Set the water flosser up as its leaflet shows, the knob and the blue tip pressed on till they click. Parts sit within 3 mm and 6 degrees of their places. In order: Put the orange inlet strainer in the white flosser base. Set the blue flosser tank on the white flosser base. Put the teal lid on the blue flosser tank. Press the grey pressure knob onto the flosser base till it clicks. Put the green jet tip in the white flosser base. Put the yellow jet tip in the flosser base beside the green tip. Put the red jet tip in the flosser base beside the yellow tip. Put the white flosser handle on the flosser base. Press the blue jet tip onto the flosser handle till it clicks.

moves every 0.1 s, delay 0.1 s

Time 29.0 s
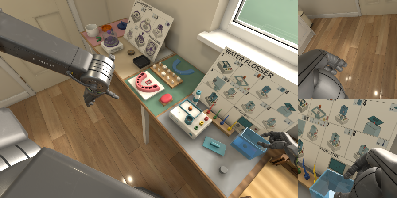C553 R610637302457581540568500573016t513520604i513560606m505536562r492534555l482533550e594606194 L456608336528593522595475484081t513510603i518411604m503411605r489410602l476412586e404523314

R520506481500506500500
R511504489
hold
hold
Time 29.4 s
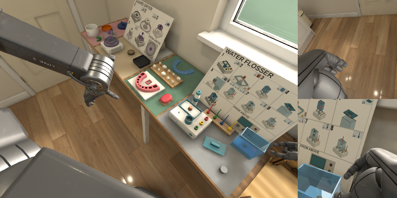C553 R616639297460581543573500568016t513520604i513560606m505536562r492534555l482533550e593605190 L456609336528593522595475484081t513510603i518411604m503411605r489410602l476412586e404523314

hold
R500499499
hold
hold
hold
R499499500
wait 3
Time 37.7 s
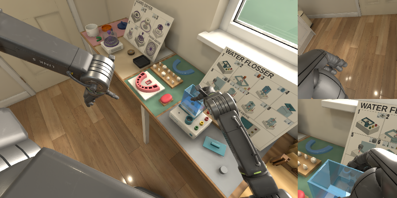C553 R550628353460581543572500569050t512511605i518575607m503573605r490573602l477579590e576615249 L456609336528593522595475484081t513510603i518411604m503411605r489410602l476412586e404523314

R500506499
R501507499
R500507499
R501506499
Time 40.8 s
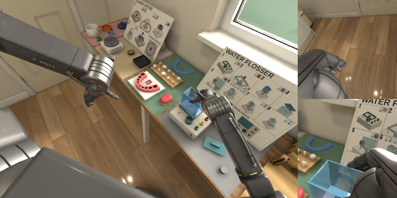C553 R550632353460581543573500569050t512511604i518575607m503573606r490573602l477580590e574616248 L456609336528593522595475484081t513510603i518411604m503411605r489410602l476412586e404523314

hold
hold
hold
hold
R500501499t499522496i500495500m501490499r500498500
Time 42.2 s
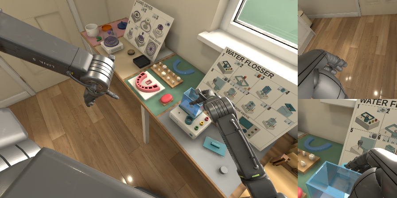C553 R552630351460581543573500569077t512495605i518585606m504585606r490584602l477585587e576616246 L456609336528593522595475484081t513510603i518411604m503411605r489410602l476412586e404523314

R525484478501492501500l500502499e532492480
R533491473502487502500m500499500l500501500e542488470
R538502467502483503500t500501500i500501500l500499500e548484459
R539513461503482504500l500498501
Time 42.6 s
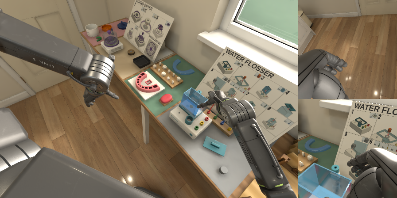C553 R559626345455580540566500575079t513494605i518588605m504584606r490584602l477586587e584614241 L456609336528593522595475484081t513510603i518411604m503411605r489410602l476412586e404523314

R537525455503483504500
R534534451502486504500
R531540450501491502500i500499500
R528544449i500498501
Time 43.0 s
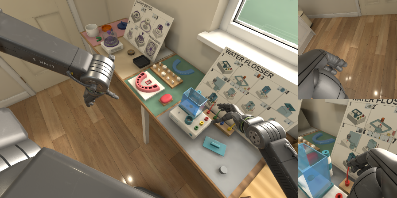C553 R570635330445577533551500586078t513495605i518588605m504584606r490584602l477584588e597609224 L456609336528593522595475484081t513510603i518411604m503411605r489410602l476412586e404523314

R525545450i500497501
R523545450i500499500
R519541456
R516535463
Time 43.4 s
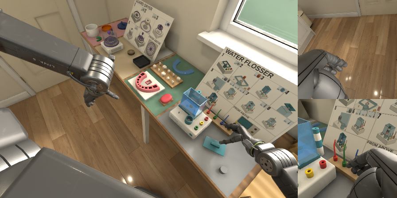C553 R579651313444577532549500587076t513495605i518584606m504584606r490584602l477584588e602602206 L456609336528593522595475484081t513510603i518411604m503411605r489410602l476412586e404523314

R511526474
R507518482
R503510490
hold
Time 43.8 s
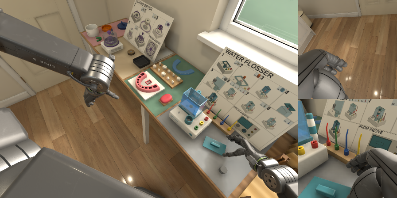C553 R582658306444577532549500587076t513495605i518584606m504584606r490584602l477584588e603600201 L456609336528593522595475484081t513510603i518411604m503411605r489410602l476412586e404523314

hold
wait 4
R499499500
R498499500
hold
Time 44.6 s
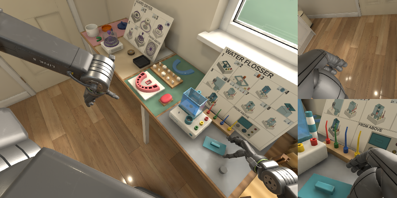C553 R582658306444577532549500587076t513495605i518584606m504584606r490584602l477584588e603600201 L456609336528593522595475484081t513510603i518411604m503411605r489410602l476412586e404523314

hold
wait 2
Rt500499500i499500500m500495499r500499500
Rt500497499i498502499m500476493r500484499l501493503
Rt500496499i496504499m501458476r500459485l503472503
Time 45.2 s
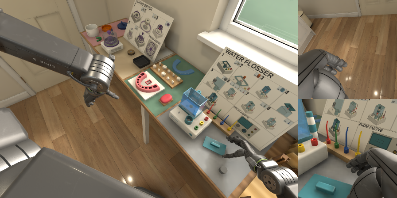C553 R582658306444577532549500587073t513494604i517584605m504576604r490580602l477583588e603600201 L456609336528593522595475484081t513510603i518411604m503411605r489410602l476412586e404523314

Rt500495499i496505499m501461464r501453464l506452487
Rm502478468r502469458l505456464
Rm501493482r502489471l504478463
Rm500497493l501497477
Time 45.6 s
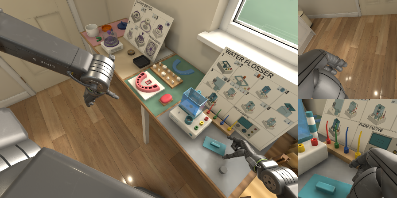C553 R582658306444577532549500587060t513490603i513588604m505538569r491534564l483532567e603600201 L456609336528593522595475484081t513510603i518411604m503411605r489410602l476412586e404523314

Rm500499495l499502492
R500500500t500502501i499497501r500500496l500501495
R497502501t500508501i499492501
R495504503t500511501i500488501
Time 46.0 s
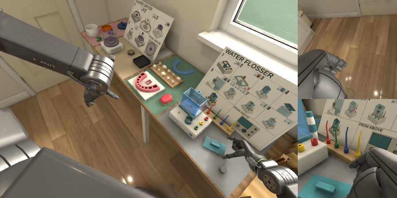C553 R581659306444577532549500587056t513491604i512584605m505536563r492534556l482533551e603601201 L456609336528593522595475484081t513510603i518411604m503411605r489410602l476412586e404523314

R492505504t500512501i500489500
R491505504i500490499
R491505504i500489500
R490505504t500503498i500488500
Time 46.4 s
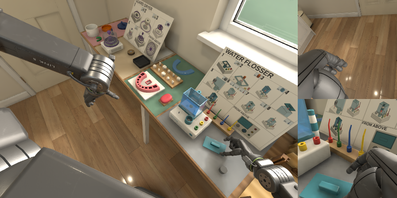C553 R579660307444577532549500587036t513504605i512570605m505536562r492534556l482533550e600603203 L456609336528593522595475484081t513510603i518411604m503411605r489410602l476412586e404523314

R491505504t500507499i500489500
R491505504t500509500i500495500
R491505504t500511500i500496500
R491506504t500507500i500499500
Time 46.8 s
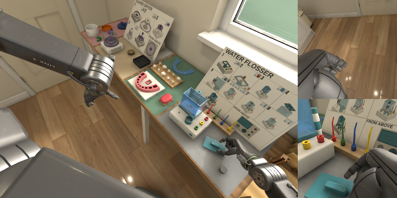C553 R576662309444577532549500587025t513511605i513561605m505536562r492534556l482533550e598606204 L456609336528593522595475484081t513510603i518411604m503411605r489410602l476412586e404523314

R491506503t500503500i501493499r500500499
R492506503t500501500i500497500r500501500
Rt500505500i500495500r500501500
R498503501i500497500r500500501
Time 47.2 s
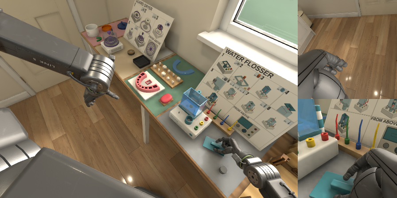C553 R574664310444577532549500587017t513517605i513556605m505536562r492534555l482533550e595609205 L456609336528593522595475484081t513510603i518411604m503411605r489410602l476412586e404523314

Rt500506500i500495500
Rt500505500i500495500
Rt500505500i500496500
Rt500505500i501495500
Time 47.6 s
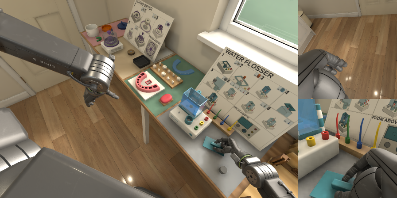C553 R574665311444577532549500587008t513523605i513551605m505536562r492534556l482533550e595609205 L456609336528593522595475484081t513510603i518411604m503411605r489410602l476412586e404523314

Rt500505500i501495500
Rt499505500i500495500
Rt500504499i500496499r500500499
Rt501511497i502490496m500500498r500500498l500500499
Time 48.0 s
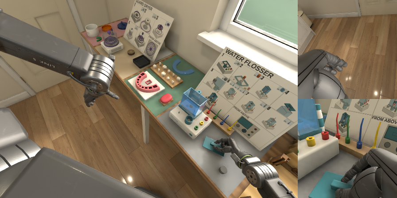C553 R574665311444577532549500587004t513526605i513549606m505536562r492534556l482533550e595609205 L456609336528593522595475484081t513510603i518411604m503411605r489410602l476412586e404523314

Rt502517493i503484492m500500497r500500497l500500498
Rt502518493i503483492l501500498
R500495499t502519493i503482492m500500497r500500497l501500498
R500487499l501500498
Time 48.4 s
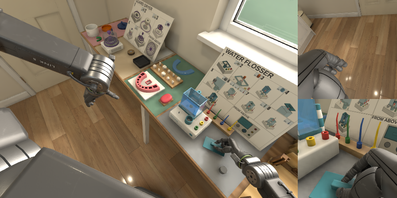C553 R574665311444577532549500587002t513527604i513547605m505536560r492534553l482533548e595609205 L456609336528593522595475484081t513510603i518411604m503411605r489410602l476412586e404523314

R499475500500501500500m500500497r500500498
R498461502500504500500r500500498l500500498
R496449507500506500500
R493441512500508500500m500500497r500500498l500500498e495505503
